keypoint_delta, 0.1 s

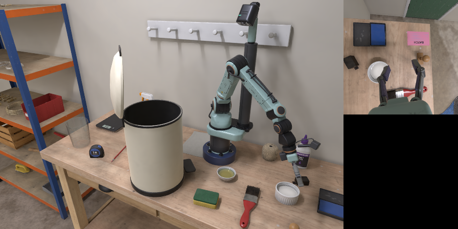R 429 640 721, 29 89 -35, -30 -26 -92, 54. Camera 806, -2 45 89, 100 4 0

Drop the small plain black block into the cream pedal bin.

R532518549507498512518502508
